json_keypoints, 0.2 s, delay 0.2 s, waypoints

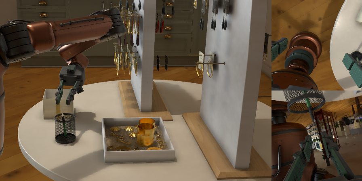R 318 -368 176, -94 20 -29, -21 -98 0, 28. L 426 -70 270, 0 0 -100, 0 -100 0, 138. Camera -1222 -460 749, 94 -11 -33, -11 -99 3
{"right": {"points": [430.6, -391.6, 211.7, 323.3, -344.4, 176.4, 313.4, -391.5, 176.5]}, "left": {"points": [426.6, -69.8, 390.4, 426.6, -148.7, 270.3, 426.4, 9.3, 270.4]}}

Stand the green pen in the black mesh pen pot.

{"right": {"points": [427.0, -391.0, 264.9, 321.2, -335.8, 230.4, 307.9, -399.0, 230.5]}, "left": {"points": [426.4, -69.7, 390.6, 426.5, -148.7, 270.6, 426.3, 9.3, 270.6]}}
